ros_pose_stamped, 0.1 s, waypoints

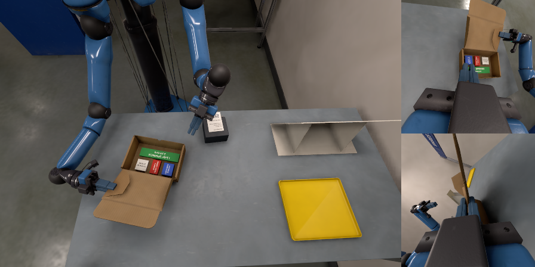R 619 -447 132, 67 74 -5, 33 -36 -87, 8. L 618 -80 281, 29 -65 -70, -77 -60 23, 4. Base. Camera 914 -224 894, -39 24 -89, 50 87 2
right_pose: {position: {x: 0.6186, y: -0.4467, z: 0.1323}, orientation: {x: -0.719, y: 0.083, z: -0.404, w: 0.559}}
right_gripper: {position: 0.0078}
left_pose: {position: {x: 0.6176, y: -0.0796, z: 0.2811}, orientation: {x: 0.848, y: -0.365, z: 0.284, w: 0.260}}
left_gripper: {position: 0.0037}
base: {forward: 0.0000, left: 0.0000, turn_left: 0.000}

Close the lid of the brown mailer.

right_pose: {position: {x: 0.6016, y: -0.4263, z: 0.1547}, orientation: {x: -0.720, y: -0.032, z: -0.497, w: 0.483}}
right_gripper: {position: 0.0081}
left_pose: {position: {x: 0.6175, y: -0.0796, z: 0.2806}, orientation: {x: 0.846, y: -0.371, z: 0.285, w: 0.257}}
left_gripper: {position: 0.0068}
base: {forward: 0.0001, left: -0.0002, turn_left: -0.001}
